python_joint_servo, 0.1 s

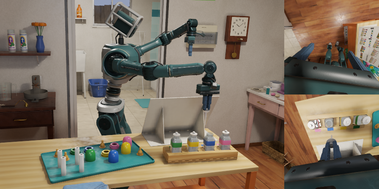R joints 90 46 -77 45 -99 99 61, 575 -470 255, 0 0 -100, -90 -45 -1, 11. L joints 115 30 -82 74 -74 115 -131, 493 176 458, 0 0 -100, 0 -100 0, 110. Torso joints 490. Base. Camera 418 -1978 689, -11 96 -25, 99 13 3
right.servo_j([1.570, 0.807, -1.349, 0.781, -1.726, 1.721, 1.071])
right.gripper.move(0.011)
left.servo_j([2.003, 0.523, -1.435, 1.287, -1.286, 2.003, -2.287])
left.gripper.move(0.110)
torso.move(0.490)
base.move(0.000, 0.000, 0.000)

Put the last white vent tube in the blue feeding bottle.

right.servo_j([1.570, 0.805, -1.350, 0.775, -1.726, 1.721, 1.067])
right.gripper.move(0.000)
left.servo_j([2.003, 0.521, -1.435, 1.284, -1.286, 2.003, -2.288])
base.move(0.049, 0.020, -0.073)
